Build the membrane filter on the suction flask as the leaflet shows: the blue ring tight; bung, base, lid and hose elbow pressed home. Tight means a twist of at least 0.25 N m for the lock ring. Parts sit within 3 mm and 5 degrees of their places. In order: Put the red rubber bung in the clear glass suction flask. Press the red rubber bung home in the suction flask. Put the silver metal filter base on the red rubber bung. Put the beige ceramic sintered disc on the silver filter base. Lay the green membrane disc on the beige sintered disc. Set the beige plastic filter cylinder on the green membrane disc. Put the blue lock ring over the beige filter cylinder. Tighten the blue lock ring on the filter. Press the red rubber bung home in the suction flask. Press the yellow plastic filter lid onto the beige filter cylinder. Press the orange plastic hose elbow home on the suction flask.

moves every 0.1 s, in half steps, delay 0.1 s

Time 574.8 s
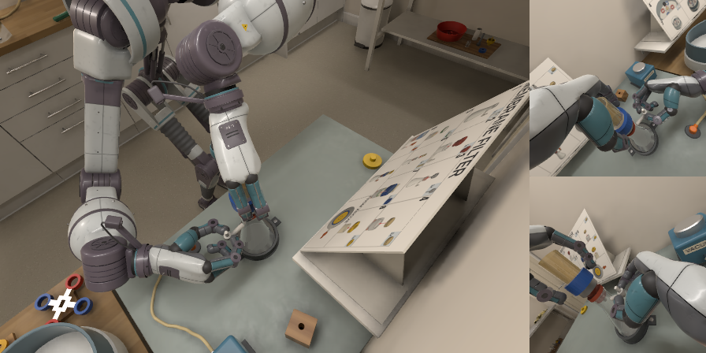C553 R472642322569526568570499429002t524542633i527575635m509554593e354680385 L481618331500600500454500589072t522488653i530396654m506396655e529558454

Ri500499500 L498500499500460500500
L501500498500460500500
Rt501500499 L501502498501460498500e471502473
L500500500501460498500e473520470
L498502499501460498500
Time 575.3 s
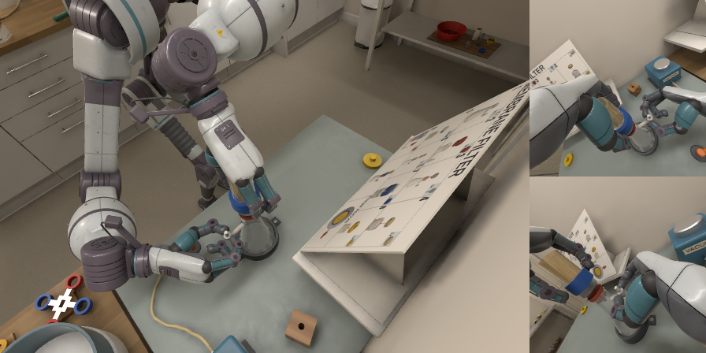C553 R472642322569526568570499429003t525541633i527575635m509554593e354680385 L481618331500600500426500568072t522488653i530396654m506396655e522558448

Rt500501500 L500502500501460498500
L498502499501460498500
L498500499501460498500
L498500499503462499500
L501500498503464499500
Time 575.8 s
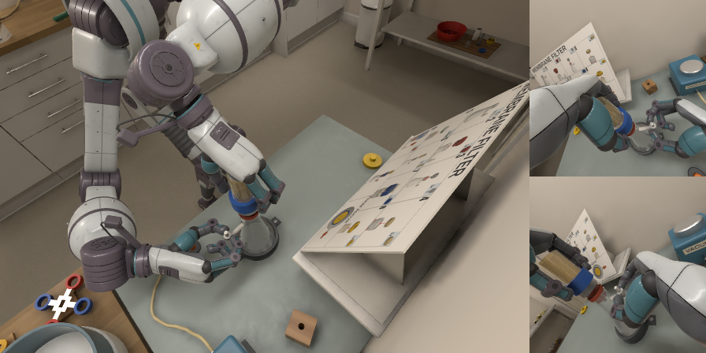C553 R472642322569526568570499429002t525542633i527575635m509554593e354680385 L481618330500600499409500541072t522488653i530396654m506396655e516560442

Ri500499500 L501500498500476500500e476496485
Rt499501500i500499500
Ri500499500
Ri500500499 L500496500501500498500
L500500500
